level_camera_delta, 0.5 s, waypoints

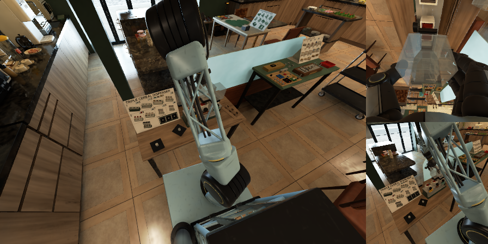R 186 606 773, 39 90 17, -40 0 91, 90, tips 0 -59 176, 30 54 178, 0 54 178, -30 54 178. Base. Camera 937, 0 80 60, 100 0 0

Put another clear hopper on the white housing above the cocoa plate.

R500515499500500501485t500526497i500485499m500484499r500484499 B500500500
